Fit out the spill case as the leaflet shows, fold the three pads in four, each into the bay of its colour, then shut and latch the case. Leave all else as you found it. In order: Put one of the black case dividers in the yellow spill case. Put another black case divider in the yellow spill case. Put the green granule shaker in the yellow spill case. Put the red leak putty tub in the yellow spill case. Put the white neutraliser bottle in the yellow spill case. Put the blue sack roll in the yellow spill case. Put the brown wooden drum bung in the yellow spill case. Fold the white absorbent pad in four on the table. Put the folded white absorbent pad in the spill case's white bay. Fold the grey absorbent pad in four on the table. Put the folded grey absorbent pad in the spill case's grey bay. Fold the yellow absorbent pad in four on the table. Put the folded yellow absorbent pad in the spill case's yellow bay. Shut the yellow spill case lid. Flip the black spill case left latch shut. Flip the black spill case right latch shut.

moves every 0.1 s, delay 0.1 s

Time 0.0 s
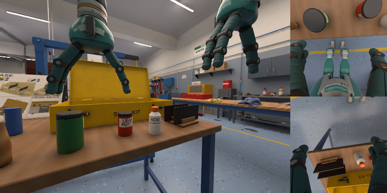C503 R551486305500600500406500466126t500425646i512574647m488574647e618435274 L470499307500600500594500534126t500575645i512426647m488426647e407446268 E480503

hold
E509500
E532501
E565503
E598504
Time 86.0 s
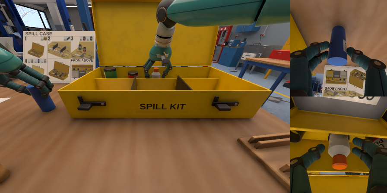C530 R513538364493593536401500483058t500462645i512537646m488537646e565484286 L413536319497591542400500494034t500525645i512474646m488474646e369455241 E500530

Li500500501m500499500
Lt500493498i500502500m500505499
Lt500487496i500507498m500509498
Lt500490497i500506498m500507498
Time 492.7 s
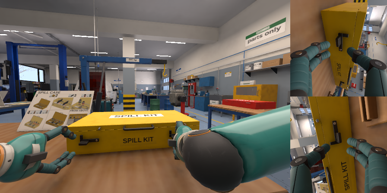C503 R531546338513535593495594465035t500473645i512526647m488525647e595505284 L439545326512535593504406535035t500526645i512474647m488475646e374492238 E492503

R501509514509502498500 L502509514509499499500
R502507513507502499500 L502508514508499499500
R502506511504501500500 L502506512
R501505510 L501504510
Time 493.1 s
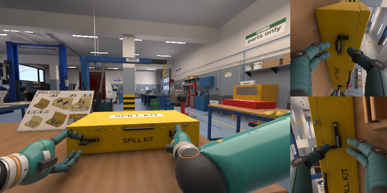C503 R531549344518522596496597478035t500473645i512526647m488525647e591509284 L440549333511522597502402522035t500526645i512474647m488475646e378501240 E492503

R502503510 L501503509
R502502509 L501503508
R502501507 L502502507
R501501505 L501501505
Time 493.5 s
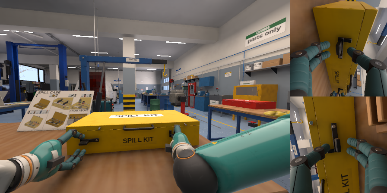C503 R532551349518521596496598479035t500473645i512526647m488525647e591510284 L441550337511521597502402521035t500526645i512474647m488475646e380503242 E492503

R500500503
hold
hold
hold
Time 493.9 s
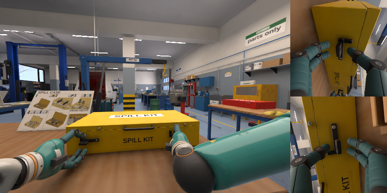C503 R532551350517521596496598479035t500473645i512526647m488525647e591509285 L441551338511521597502402521035t500526645i512474647m488475646e380503243 E492503

Rt500505500i500495500m500494500 Lt500495500i500506500m500505500
hold
Ri500495500m500494500 Lt500495500i500506500
Rt500505500i500495500m500494500 Lt500495500i500506500m500505500
Ri500495500m500494500 Lt500495500i500506500
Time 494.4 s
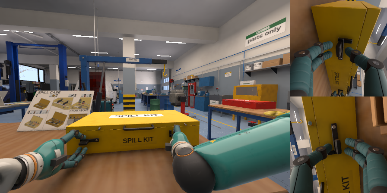C503 R532551350517521596496598479025t500478645i512521647m488519647e591509285 L441551338511521597502402521024t500521645i512480647m488479646e380503243 E492503

Rt500504500i500495500m500494500 Lt500495500i500506500m500505500
Rt500504500i500495500m500494500 Lt500495500i500506500m500505500
Rt500504500i500495500m500494500 Lt500495500i500506500m500505500
Rt500504500i500495500m500494500 Lt500495500i500506500m500505500
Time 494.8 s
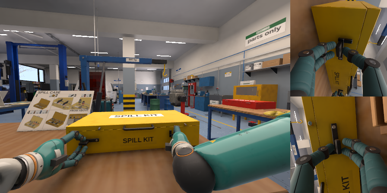C503 R532551350517521596496598479013t500483645i512515647m488512647e591509285 L441551338511521597502402521012t500515645i512487647m488485646e380503243 E492503

Rt500504500i500495500m500499499 Lt500495500i500501499m500505500
Rt500505500i500495500 Lt500501500m500505500
Rt500499500i500494500 Lt500497499i500505498m500502499
Rt500504498i500496498m500493498 Lt500492496i500510497m500505497
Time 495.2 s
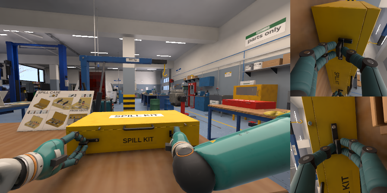C503 R532551350517521596496598479008t500486646i512511648m488512647e591509285 L441551338511521597502402521008t500513646i512488647m488488647e380503243 E492503

Rt500509496i500493496m500489497 Lt500487494i500512496m500508496
Rt500513494i500491495m500487496 Lt500486494i500512495m500509496
Rm500489496
Ri500491496m500489495 Lt500488495
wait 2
R500498500500501503500 L501498500500500504500
R500496500500501507500 L501496500501500508500
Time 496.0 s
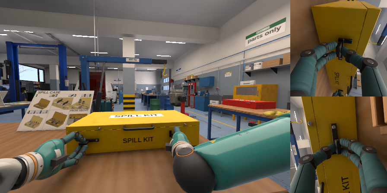C503 R532551350517521596495598479005t500487645i512510647m488509647e591509285 L441551338511521597502402521005t500511645i512489647m488489646e380503243 E492503

R500494500501500512500 L501495500501500512500
R501494500501500515500 L501494500500500514500
R502494500500500515500 L502493500500501515500
R502493500500501515500 L502494500500501516500
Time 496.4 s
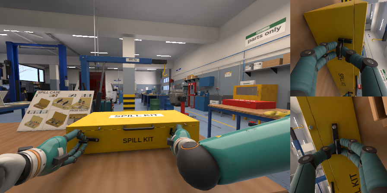C503 R532549350514523596480596480005t500487645i512510646m488509647e594510283 L441549338507522597518404520005t500511645i512489647m488489646e381501245 E492503

R502493500500501516500e509497497 L502494500500501516500
R502494501500501516500 L503493500500501516500
R502493500500501515500 L503494500500501515500e506489511
R503493500500501515500 L504495500500501515500
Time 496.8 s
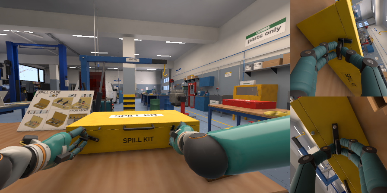C503 R533546350509527596455587480005t500487645i512510646m488509647e598509281 L442546338503523597544412520005t500511645i512490647m488489646e383496248 E492503

R503494500500501515500 L504495500500501516500
R504494500500501515500 L505494500500501516500
R504495500500501515500 L506495500500502515500
R504495500500502515500 L506496501499502515500
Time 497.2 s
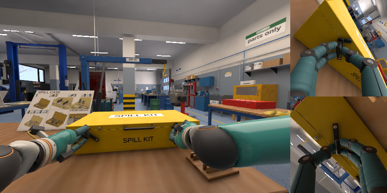C503 R534543351504529596436574481005t500487645i512510646m488509646e603509278 L443543338498523597564425519005t500512645i512490647m488489646e385492253 E492503

R505495500500502515500 L506496501499502515500
R505495500500502516500 L506496501499502515500
R505496500500502516500 L506496501499502516500
R506496500499502515500 L507496501499502516500
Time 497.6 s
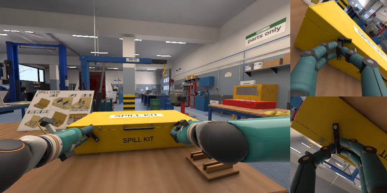C503 R536541351500529596419556483005t500487645i512509646m488509646e607510275 L445541339496524597580442517005t500512645i512490646m488489646e388489256 E492503

R507497500499502515500 L507497501499502515500
R507498500499502515500 L506498500499502515500
R507498499499502515500e509499492 L507498500499503515500
R507498499499503515500 L507498501499502515500
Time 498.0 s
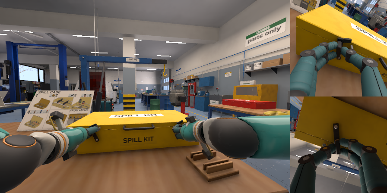C503 R539540351495530595408536484005t500487645i512509646m488509646e611511271 L447540339493523597592463515005t500512645i512490646m488489646e392485260 E492503

R507499499498502515500 L508499501498502515500t500487494i500510497
R507499499498502515500i500491496m500490497 L508499501498502515500
R507500499498501514500 L507500501498501514500
R507500499498501512500 L506501501498501512500
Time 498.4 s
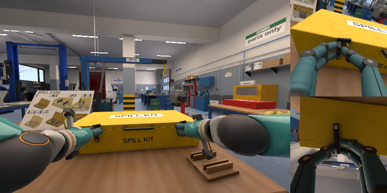C503 R541539351491531595402513486005t500487645i512509646m488509647e615512268 L450539339490524597598486514005t500512645i512490647m488489646e397483264 E492503

R506501499498501509500 L505501501499501510500
R506501500499500507500 L505501500499500507500
hold
Rm500487494 L502501500
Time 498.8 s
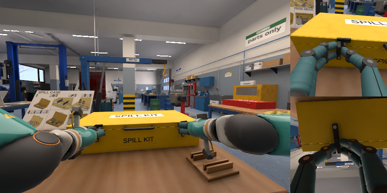C503 R542539351486531594401500485005t500488644i512510646m488511648e618512265 L451539340487523596599499514005t500511645i512490647m488489646e401481267 E492503

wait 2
R505501500 L502501500499501500500
R506502501499501500500 L503502501
R507502501499502501500 L503502501500500501500
R508502501 L504502501
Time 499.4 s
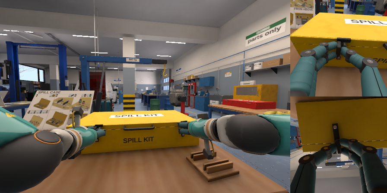C503 R542539351486531594401500485005t500489644i512510646m488511647e618512264 L452539340487524596599500513005t500511645i512490647m488489646e401481267 E492503

R508502501
R508502502500501500500t500508496i500489495m500485494 L504501501499501500500
Li500512495
hold
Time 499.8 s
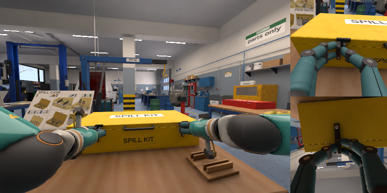C503 R543539352486531594401498486005t500489644i512511647m488511647e619512264 L452539340486523596599501514005t500511645i512489647m488489646e402481268 E492503

hold
R506502501t500505499i500494498m500493498 L504501500t500494497i500506498m500505498
R506502500t500500501i500500501m500499500 L504501499t500501500i500500501m500501500
Rt500498500i500501500m500501500 Lt500502500i500499500m500499500
R505503500t500497499i500502499m500502499 L503500498t500503500i500498500m500498500
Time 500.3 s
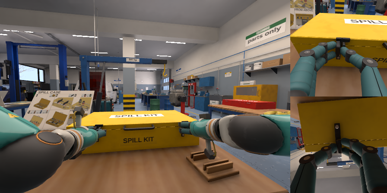C503 R544539351486531594401497486008t500489645i512513648m488513648e619512264 L452539339487524596599501514008t500511645i512487648m488487647e402481267 E492503

R504502499t500496500i500502499m500502499 Lt500504500i500498499m500497499
R503502498t500491501i500506499m500507499 L502500498t500508500i500493498m500494499
R503502496t500483501i500515499m500516498 L502499497t500516500i500485498m500484499
R502500494t500476501i500525498m500525497 L501499495t500522501i500476498m500475500
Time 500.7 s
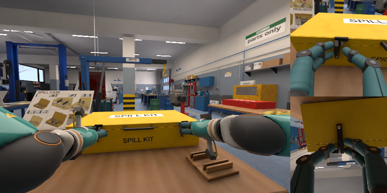C503 R545539351487531594401498487021t500482645i512519647m488520648e619512263 L453539338487524596599501513020t500518645i512481647m488481646e402481267 E492503

R501497490t500477500i500523499m500522499 L500498492t500523500i500477499m500476500
R502496487i500514500m500513500 L499498488i500486500m500487500e499496499
R507493485500499500500 L498495484m500495500
R513490483500498500500i500501500m500501500 L495492481500501500500
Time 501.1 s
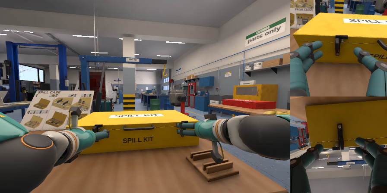C503 R546538346486531594401498486069t500457645i512543646m488543646e621511261 L453538334487524596599501513067t500542645i512458646m488458646e401480267 E492503

R518487482499497500500 L489488477500503500500
R522484481500496500500e525466479 L484486474500505500500
R524483480500495500500 L482486473500505500500
R525484480500495500500 L483487474500505500500
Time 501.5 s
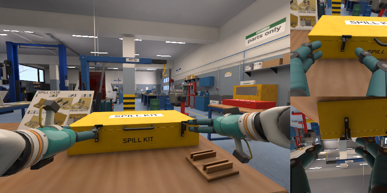C503 R553532339482531593402498482070t500456645i512543646m488543646e630501254 L448533325491524597600501509069t500544645i512457646m488457646e394475261 E492503

R523485482500495500500 L484489476500505500500
R520487484500496500500 L486490479500504500500
R516489488500497500500 L489492484500503500500
R511492492500497500500 L492495489500502500500
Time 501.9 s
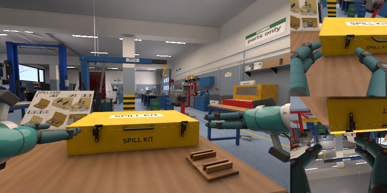C503 R564525330475531592403498475070t500456645i512543646m488543646e639483242 L441528314499524597600501501069t500544645i512457646m488457646e383469250 E492503

R506497496 L495497495
hold
hold
hold
R501499500
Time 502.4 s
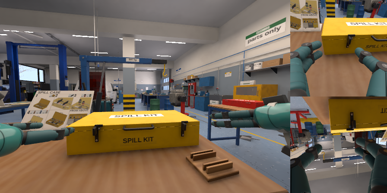C503 R566524328473531591404498473070t500456645i512543646m488543646e640476238 L439527311500524597600501500069t500544645i512457646m488457646e380468246 E492503

hold
R500500500
hold
hold
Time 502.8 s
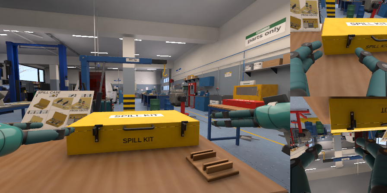C503 R566524328473531591404498473070t500456645i512543646m488543646e640476237 L439527311500524597600501500069t500544645i512457646m488457646e380468246 E492503

hold
hold
hold
hold
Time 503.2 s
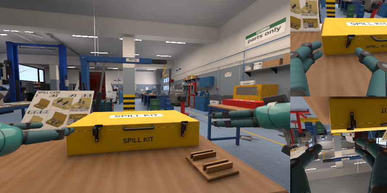C503 R566524328474531591404498473070t500456645i512543646m488543646e640476238 L439527311500524597600501500069t500544645i512457646m488457646e380468246 E492503

hold
hold
hold
hold
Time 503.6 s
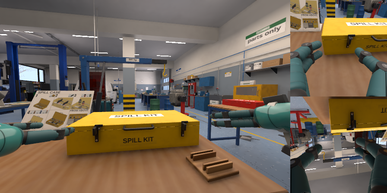C503 R566524328474531591404498473070t500456645i512543646m488543646e640476238 L439527311500524597600501500069t500544645i512457646m488457646e380468246 E492503

done
